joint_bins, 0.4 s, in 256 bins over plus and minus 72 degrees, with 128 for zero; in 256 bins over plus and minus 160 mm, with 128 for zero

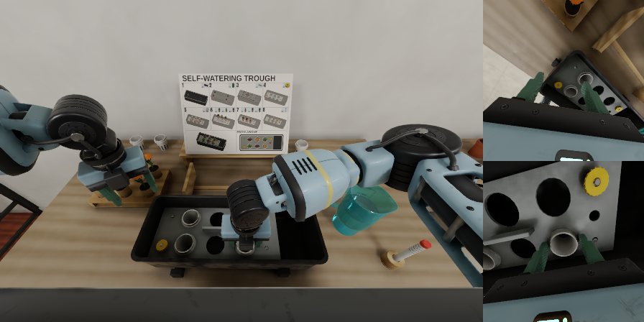R joints 100 14 -106 116 77 -77 104, 312 -11 904, 0 0 -100, 1 -100 0, 59. L joints 127 59 -112 124 -82 81 -88, 383 264 1041, 0 0 -100, 48 -88 0, 74. Torso joints 487. Base. Head 0 46. Camera 134 0 1411, 70 0 -72, 0 -100 0

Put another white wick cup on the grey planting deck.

135 129 134 132 137 124 128 145 128 128 128 128 128 128 128 171 128 128 128 128 128 128
